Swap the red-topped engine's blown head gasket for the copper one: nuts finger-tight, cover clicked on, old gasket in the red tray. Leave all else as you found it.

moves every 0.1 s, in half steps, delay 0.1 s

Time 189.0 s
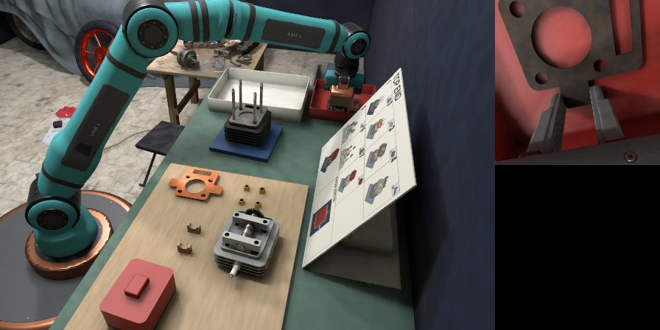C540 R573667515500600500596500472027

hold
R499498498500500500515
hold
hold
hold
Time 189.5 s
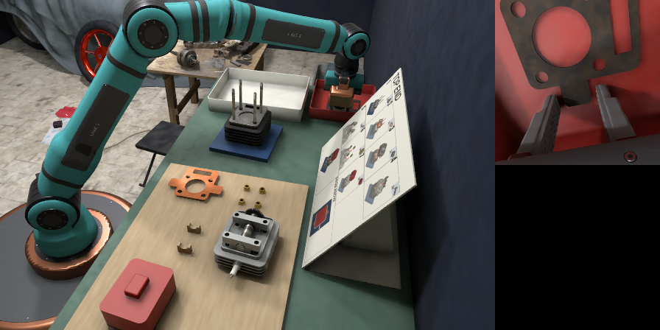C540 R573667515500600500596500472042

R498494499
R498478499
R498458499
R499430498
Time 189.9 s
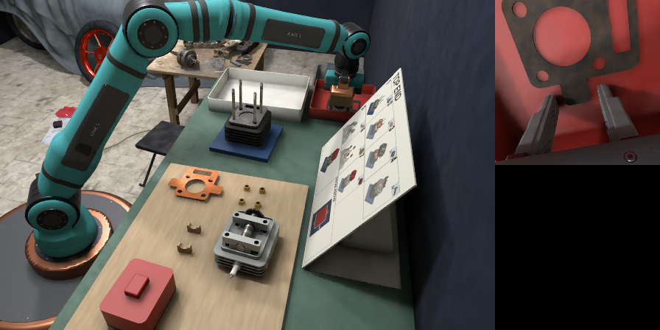C540 R573666515500600500596500472042

R497404497500496500500
R488380487500488500500
R471366471500476500500
R443378443499464498500
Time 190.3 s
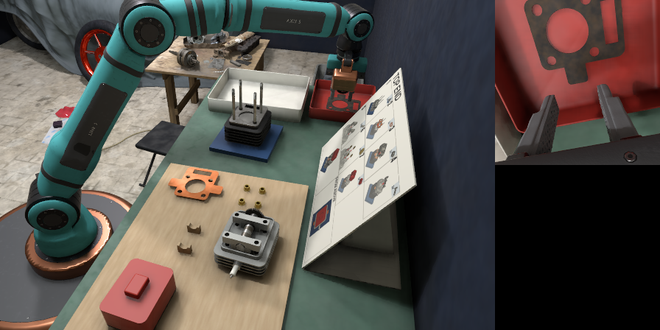C540 R572652514500600500597500476042

R415406415500456500500
R389446390500448500500
R375480375500442500500
R369506367500436500500
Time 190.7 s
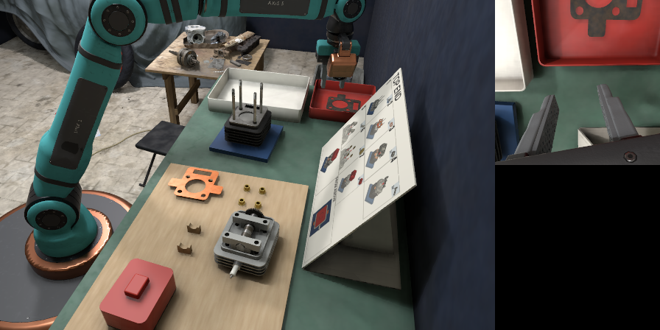C540 R556637498500600500600500504042

R368520366500434500500
R366526367500432500500
R367528366498430500500
R365528367498428499500
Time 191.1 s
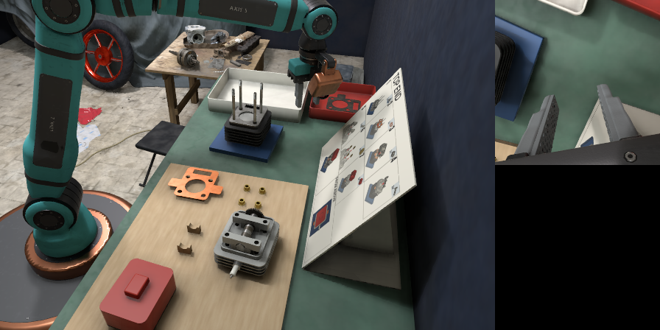C540 R535641477500600501591499541042

R364530367497428501500
R366530368497428501500
R366530367497430500500
R367528367500434500500
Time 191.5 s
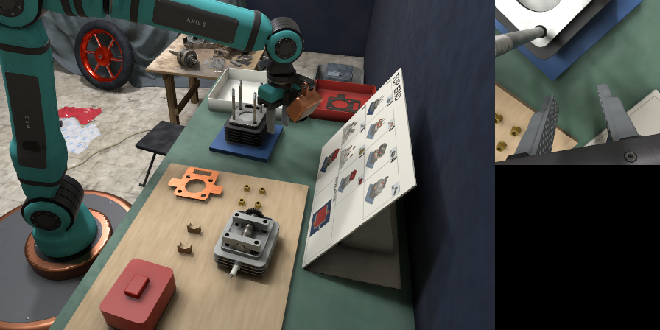C540 R517646458500600500572499570042

R366530368499438501500
R372530374498444501500
R381534382498450501500
R399532400498460501500
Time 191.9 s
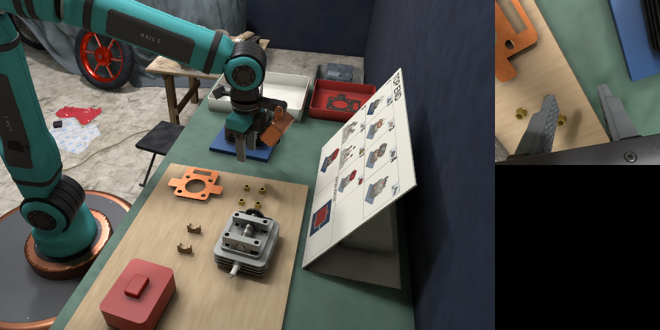C540 R496651437500600501544499590042

R417532419498468501500
R442532443498478501500
R462532462498486501500
R479524479
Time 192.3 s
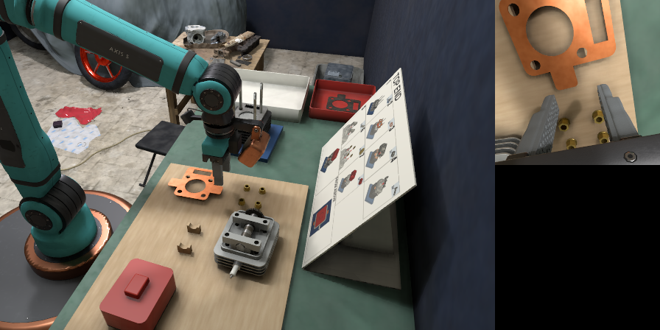C540 R483657425500600501527499596042

hold
hold
hold
hold
R498514501
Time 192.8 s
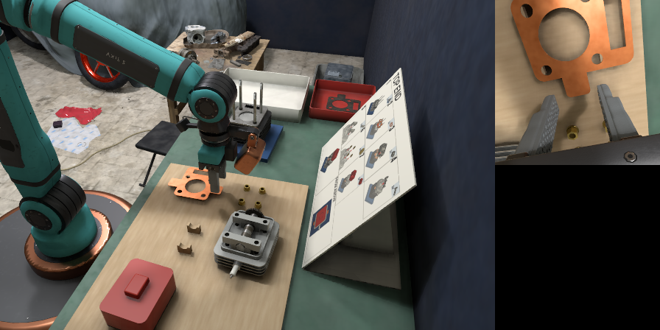C540 R482659423500600500526500597042

R498528501
R498534501
R500528500
R498516501
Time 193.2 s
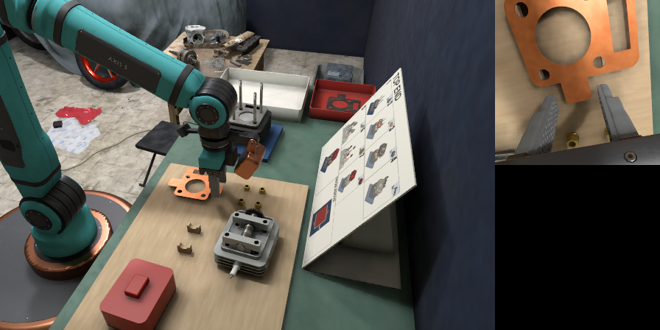C540 R482663423500600500526500597042

R498508501499500498460
R498502501499500498460
R498498501500500500466
R498498501
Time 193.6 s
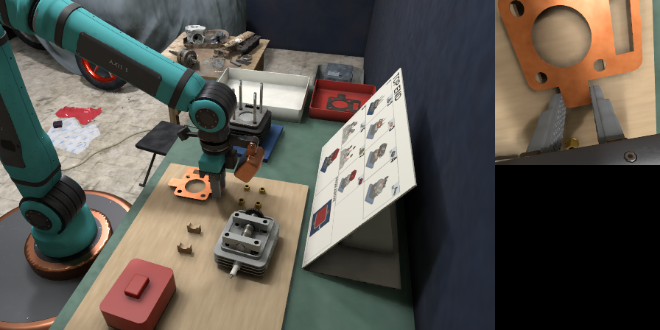C540 R482665423500600500526500597028

R498496501
R498486501
R498472501
R499448502500502500500
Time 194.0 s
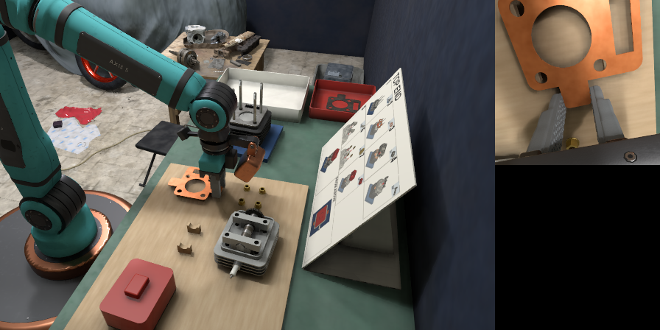C540 R482664423500600500526500597027

R501424504
R505394511
R512372522500502500500
R521360540500504500500
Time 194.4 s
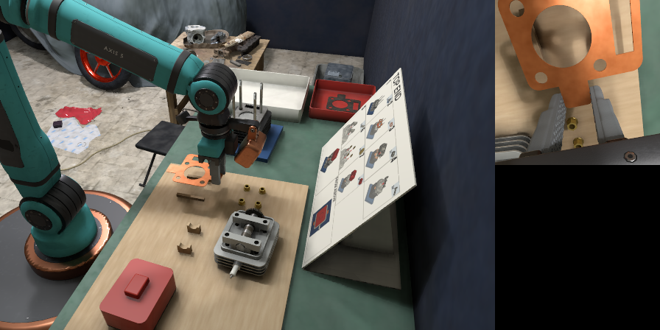C540 R482652423500600500527500596027

R533362559
R548374582500504500500
R558390600502504499500
R568412616502506499500
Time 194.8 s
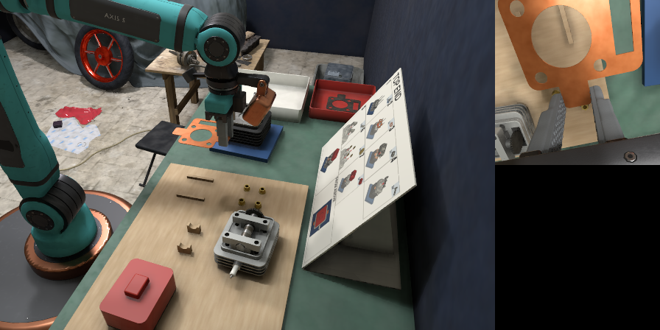C540 R488631433500600499529501596027

R576430625
R579446632502506499500
R581458636
R577472633502504499500
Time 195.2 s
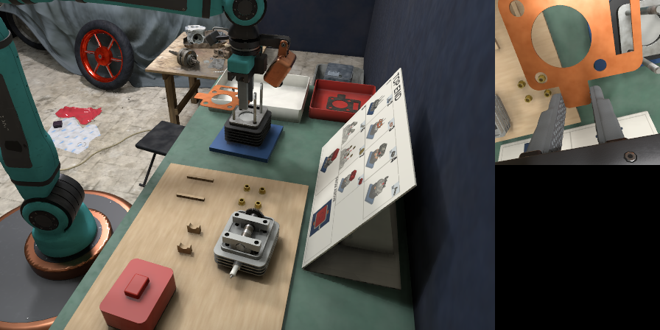C540 R500620452500600499532500595027

R573486621
R557504599500502500500
R543520574
R526530544
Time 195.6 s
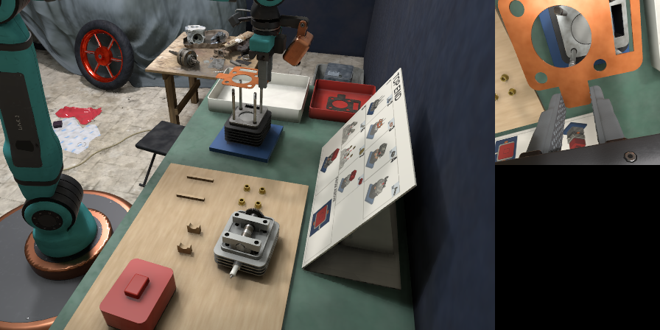C540 R511618471500600499533501594027

R512530523502502499500
R505522507
hold
R498502501
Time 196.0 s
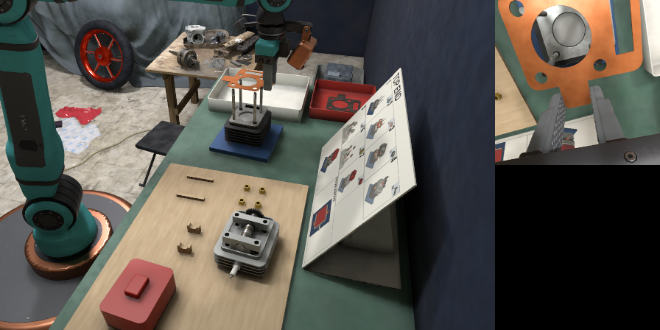C540 R514623475500600500534500594027

hold
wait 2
R500498500501498502500
hold
R500500500
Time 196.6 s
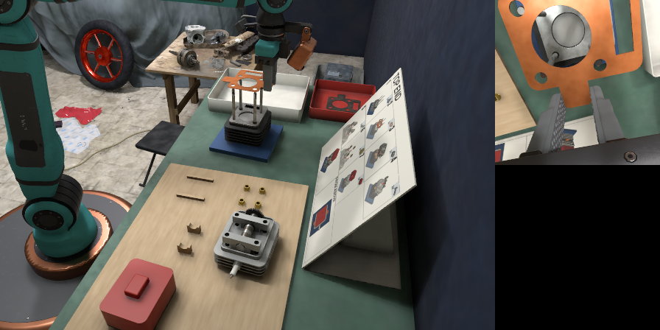C540 R514623475500600500533500594027

R498502501500498500500
R498506501
R498510501
R497512499
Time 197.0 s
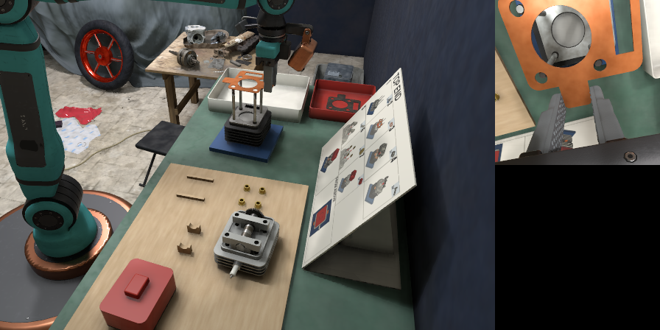C540 R514624475500600500532500595027

R497512499
R497512499
hold
R498504501
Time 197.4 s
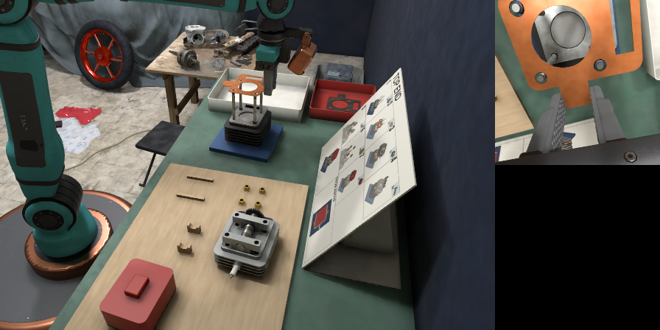C540 R514626475500600500532500595027

hold
hold
R497516499
R497536499
R497556499
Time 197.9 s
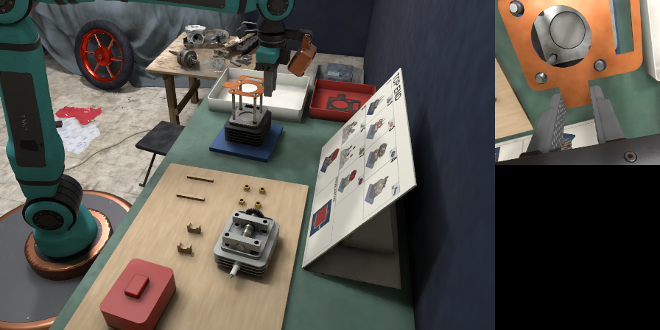C540 R514628475500600500532500595027

R500566500
R498570501
R498570501
R497560499
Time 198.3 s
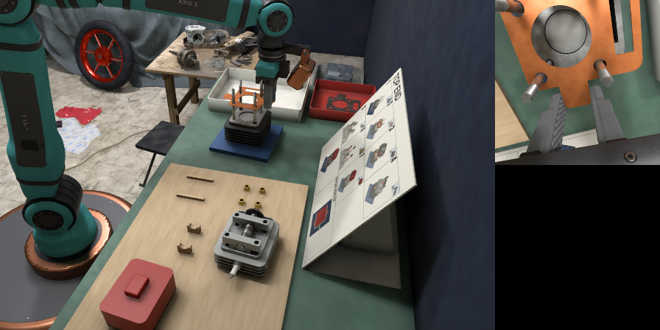C540 R514637475500600500532500595027

R497548499
R497534499
R498524501
R498514501
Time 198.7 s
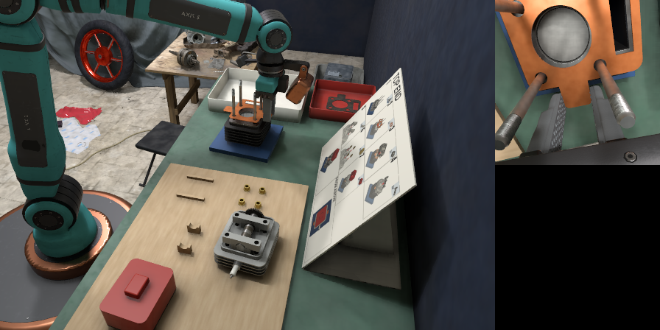C540 R514647475500600500532500595027

R498506501500500500515
hold
hold
hold
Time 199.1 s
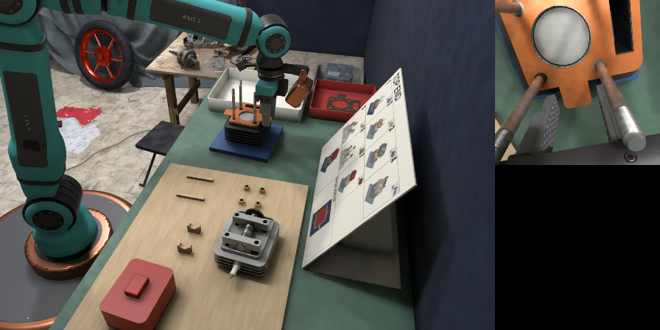C540 R514649475500600500532500595042

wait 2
R499478498
R501460496
R505448477500492500500
R511450452500482500500
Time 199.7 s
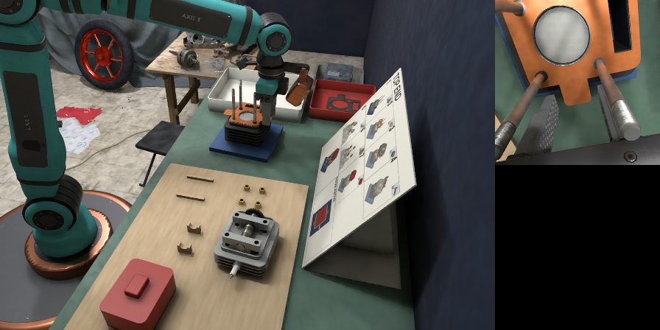C540 R514646475500600500532500595042

R523462410500466500500
R533472375500452500540
R539486346500438500540
R540492330500428500540
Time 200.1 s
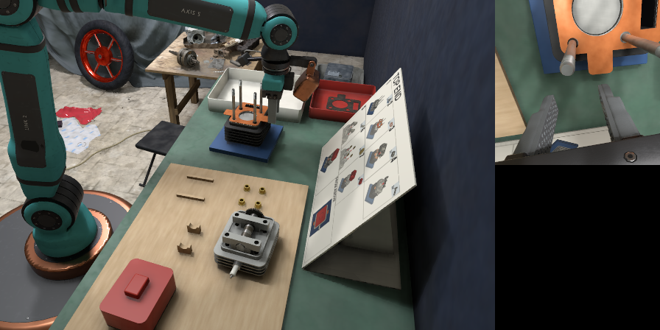C540 R517640464500600500518500598055

R529498320500418500520
R516498316498412498500
R492502316498408498500
R470500317498408500500
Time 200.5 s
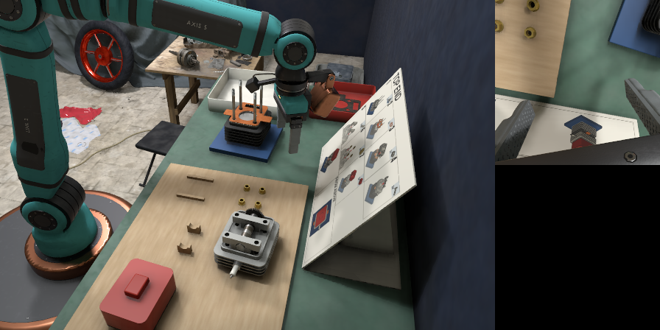C540 R523639437500600501475499597096

R445500323498408499500
R425500330498412499500
R411502341498416499500
R404504351497426500500
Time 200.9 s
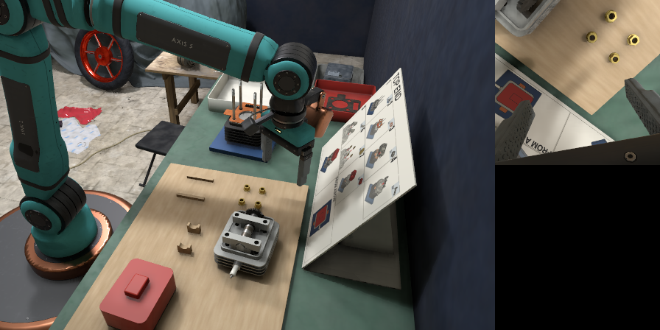C540 R515640405501600501427500568096

R412510373497438500500
R424516394498454501500
R443522426498468501500
R464526451498480501500
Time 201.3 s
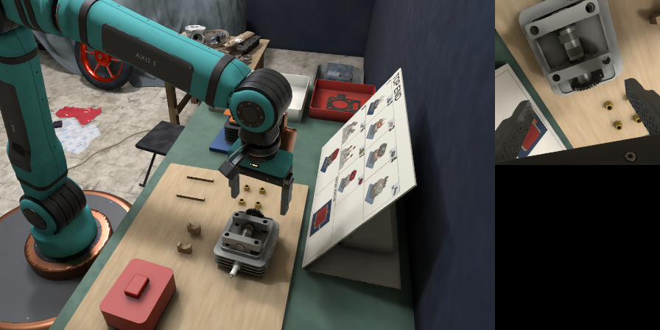C540 R503641386501600501409500543096

R479520476
hold
R495502498
R498498501498500501500
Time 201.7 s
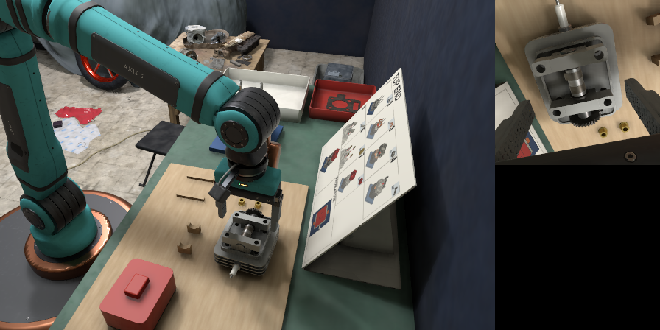C540 R499645379500600501406500534096

R498498501
hold
R499506503
R499524503
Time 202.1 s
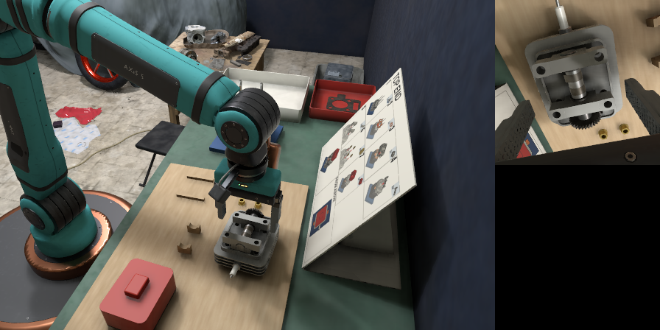C540 R498645379500600500406500534096

R498540501
R498550501
R498546501
R498536501
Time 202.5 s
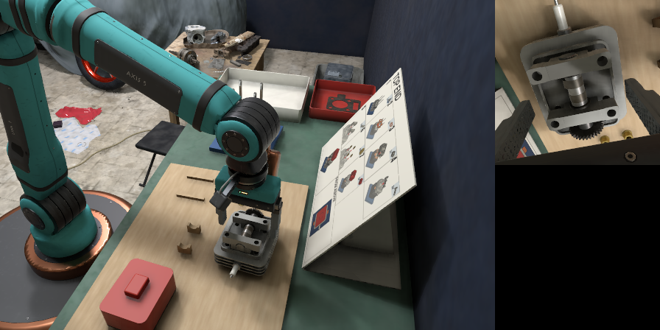C540 R498651379500600500406500534096

R498522501
hold
R499502503500500500460
R499498503500500500460
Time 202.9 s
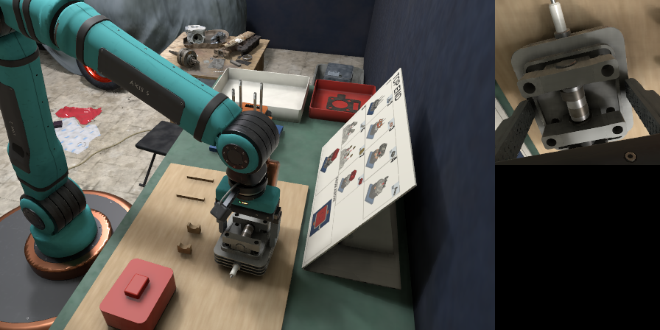C540 R499656379500600500406500534096

R499498503500500500460
R499498503499500498490
R499492503499500498490
R499482503500500500490
R499464503
R498442507
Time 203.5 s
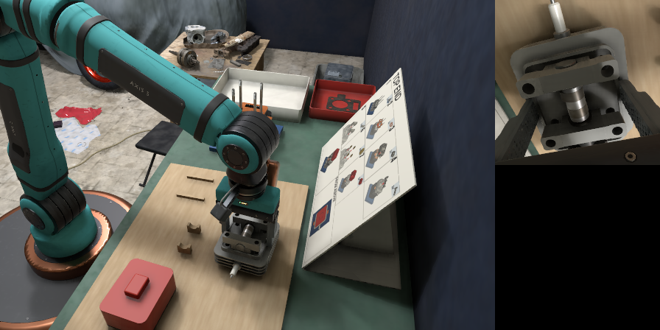C540 R499656379500600500406500534084

R498420518499500498500
R498400535
R499392560
R498392588
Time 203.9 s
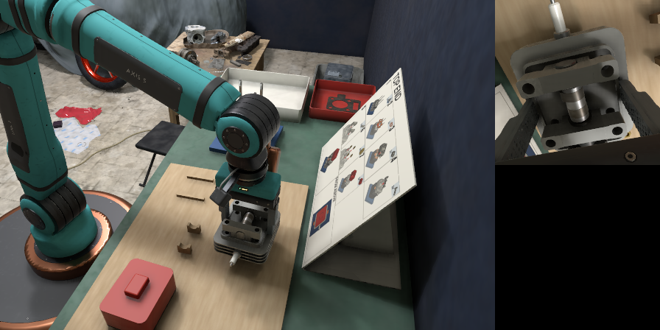C540 R499647381500600500406500534084

R501402613
R501410630
R502420638
R501428642
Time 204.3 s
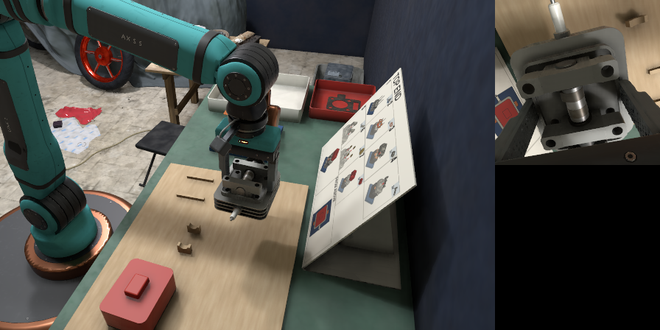C540 R499632397500600500406500534084

R500432645
R501434647
R499436647
R501436647
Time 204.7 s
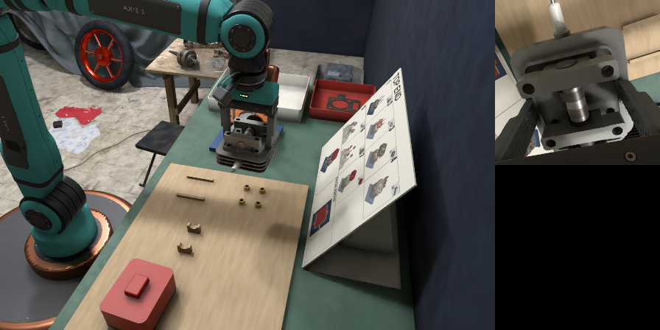C540 R499622419500600500406500534084

R501436647
R501436647
R501438647
R501440647
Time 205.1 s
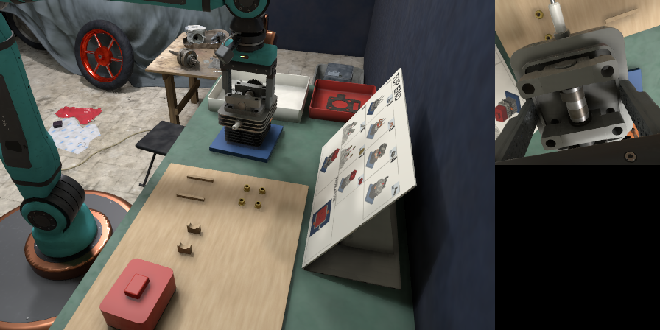C540 R500613443500600500406500534084

R501446647
R501458642
R501476630
R501500608
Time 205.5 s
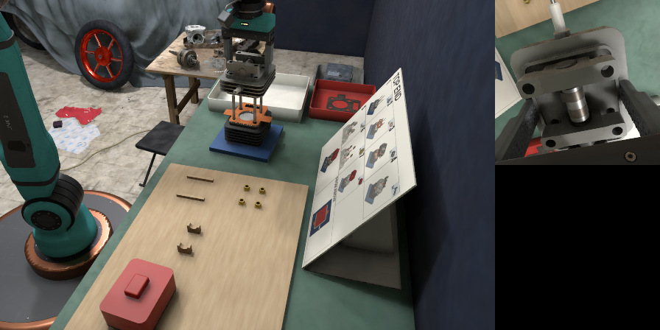C540 R500605466500600499406500534084

R500518581
R500528551
R500530528500498500500
R498528511
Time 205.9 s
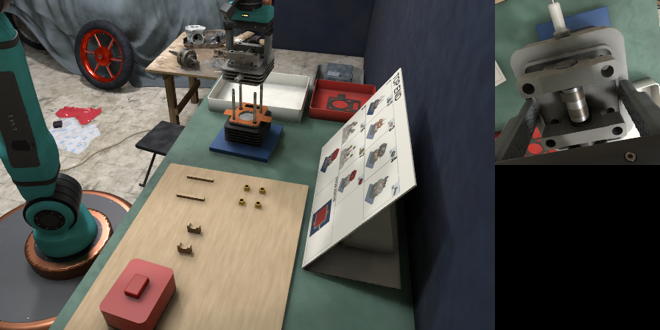C540 R500608482500600500406500534084

R499520503
R497508499
R497498499
hold
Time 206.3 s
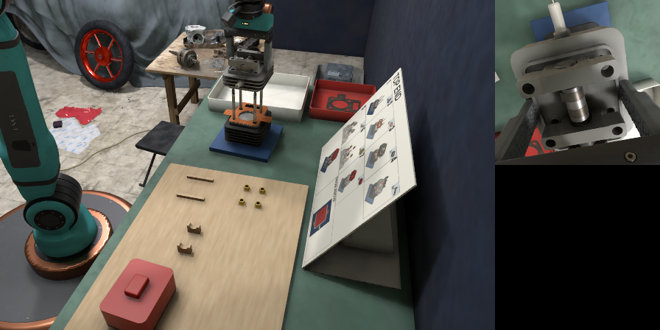C540 R500612482500600500406500534084

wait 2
R497492499
R497492497
hold
R497494497
R497498499
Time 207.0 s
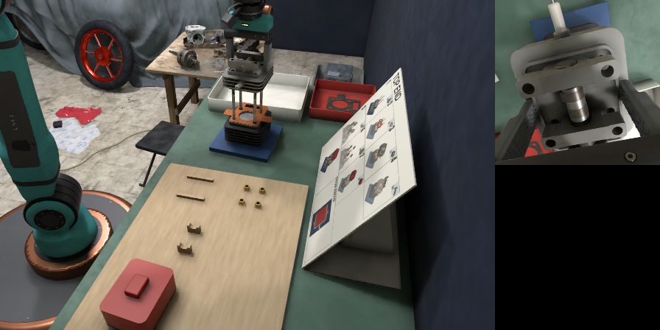C540 R500613482500600500406500533084

R497502499
R497504499
R497506499
R497506499
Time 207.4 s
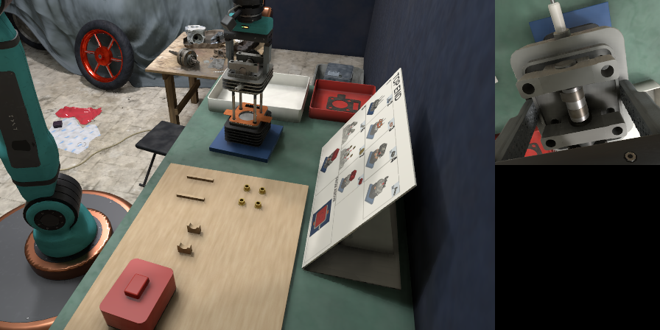C540 R500614482500600499406500533084

R498506501
hold
hold
R497492499
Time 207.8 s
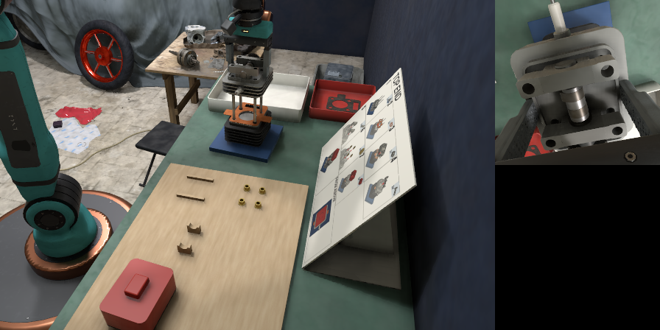C540 R500617482500600500406500533084

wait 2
R497508499
R497524499
R497538499
R500542500
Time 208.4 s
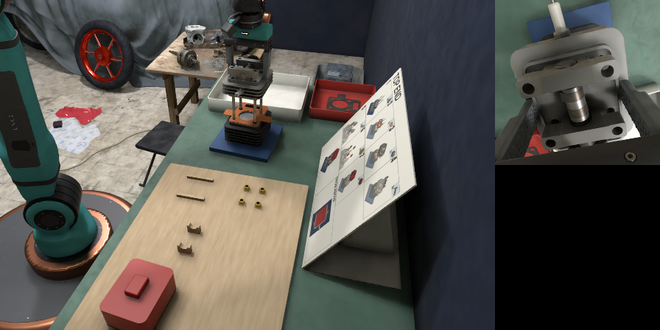C540 R500619482500600500406500533084

R497542499
R497544499
R497544499
R497544499
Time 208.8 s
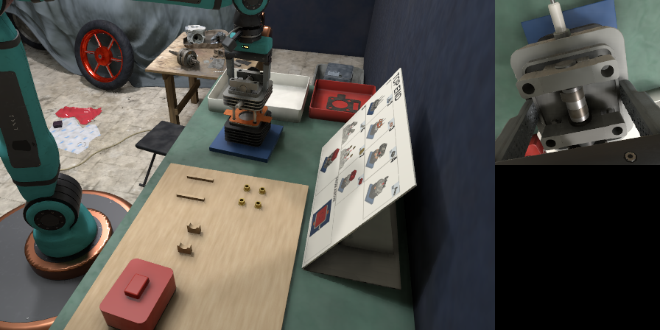C540 R500627482500600499406500533084

R498534501
R498526501
R498516501
R497512499
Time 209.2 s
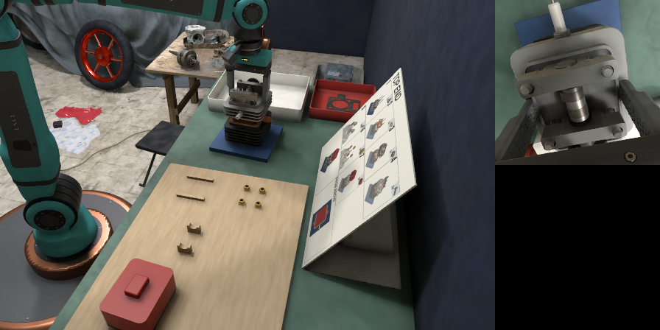C540 R500635482500600499406500533084

hold
hold
hold
R497492499
